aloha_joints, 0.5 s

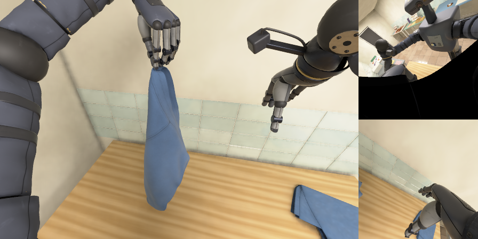R joints 99 29 -59 107 -110 112 -112, 501 -91 1386, 0 0 -100, 100 0 0, 96, tips 15 -12 123, 21 106 124, 4 106 125, -13 107 122, -28 104 102. L joints -54 145 89 61 149 -115 -71, 469 199 1494, 0 0 -100, 53 85 0, 0, tips 18 -36 123, 22 -50 126, 5 -45 125, -12 -47 122, -28 -49 109. Torso joints 860. Base. Head 19 36. Camera 134 28 1588, 77 26 -58, 32 -95 0
[-0.944, 2.532, 1.547, 1.063, 2.608, -2.000, -1.247, 0.00, 0.018, -0.036, 0.123, 0.022, -0.050, 0.126, 0.005, -0.045, 0.125, -0.012, -0.047, 0.122, -0.028, -0.049, 0.109, 1.729, 0.499, -1.027, 1.873, -1.915, 1.956, -1.953, 1.00, 0.015, -0.012, 0.123, 0.021, 0.106, 0.124, 0.004, 0.106, 0.125, -0.013, 0.107, 0.122, -0.028, 0.104, 0.102, 0.860, 0.000, 0.000, 0.000, 0.327, 0.620]

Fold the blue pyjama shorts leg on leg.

[-0.943, 2.533, 1.547, 1.062, 2.609, -2.001, -1.246, 0.00, 0.020, -0.071, 0.105, 0.018, -0.027, 0.114, 0.005, -0.036, 0.119, -0.012, -0.047, 0.122, -0.028, -0.050, 0.109, 1.729, 0.500, -1.026, 1.875, -1.915, 1.957, -1.952, 1.00, 0.015, -0.012, 0.123, 0.021, 0.106, 0.124, 0.004, 0.106, 0.125, -0.013, 0.107, 0.122, -0.028, 0.104, 0.102, 0.860, 0.000, 0.000, 0.000, 0.327, 0.621]
